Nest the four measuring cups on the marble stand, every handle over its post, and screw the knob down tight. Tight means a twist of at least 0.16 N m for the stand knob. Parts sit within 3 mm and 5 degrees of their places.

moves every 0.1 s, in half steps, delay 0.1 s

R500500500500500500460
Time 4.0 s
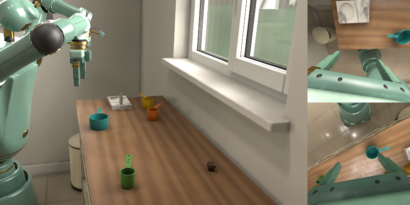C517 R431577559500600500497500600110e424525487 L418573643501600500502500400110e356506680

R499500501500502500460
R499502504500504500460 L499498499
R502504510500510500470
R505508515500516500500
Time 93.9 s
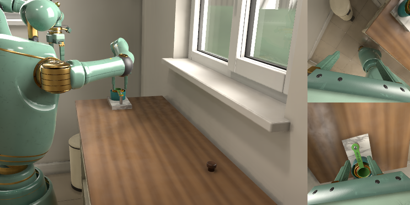C517 R459609656500600501404500473050e470563584 L376573669501600501565500424110e305506658

R501494499
hold
hold
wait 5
R499498499500500500494
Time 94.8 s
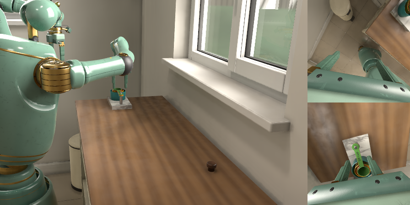C517 R459608656500600501404500473050e470562584 L376573669501600501565500424110e305506658

hold
R499500501500500500494
R499502504500500500494
R499502504500500500494
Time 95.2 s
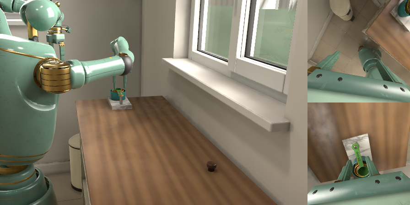C517 R459608656500600501404500473041e469562584 L376573669501600501565500424110e305506658

R497504506500500500494
R496506507500498500494
R496506507
R497506506
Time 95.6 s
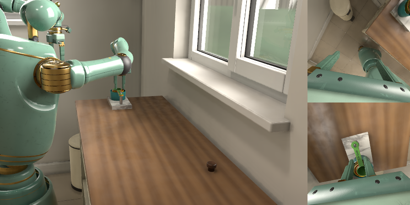C517 R459609658499600501404500472029e468562586 L376573669501600501565500424110e305506658

R499508504
R499510504
R496510504
R496508504
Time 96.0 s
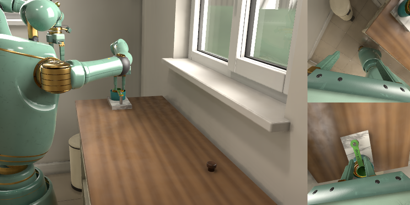C517 R458611659499600501404500472029e466563587 L376573669501600501565500424110e305506658

R499510501500498500500
R500510500
R500508500
R499506501
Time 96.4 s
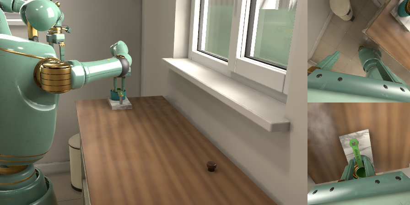C517 R458613660499600500404500472029e466564587 L376573669501600501565500424110e305506658

R500504500
R499502499
hold
hold
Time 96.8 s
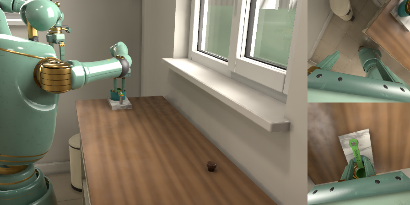C517 R458615660499600501404500472029e465565587 L376573669501600501565500424110e305506658

hold
R501498499500500500497
hold
R499500499500500500497
hold
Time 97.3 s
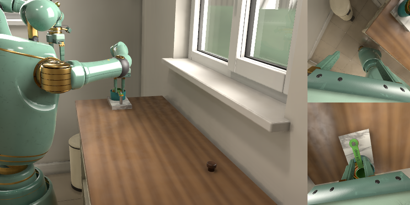C517 R458615660499600500404500472023e465565587 L376573669501600501565500424110e305506658

R500498500500500500497
R500498500
R499498499500500500497
hold
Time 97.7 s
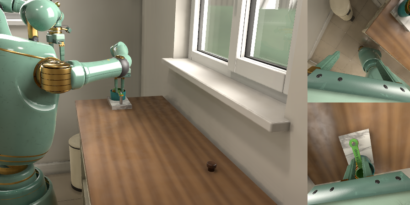C517 R458615660499600500404499472017e465565587 L376573669501600501565500424110e305506658

R500500500500500500497
hold
R499500499501500499497
hold
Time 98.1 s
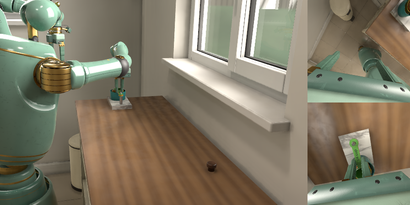C517 R458615660499600500404500472016e465565587 L376573669501600501565500424110e305506658

R500500500500500500500
hold
hold
R499500499500500500504
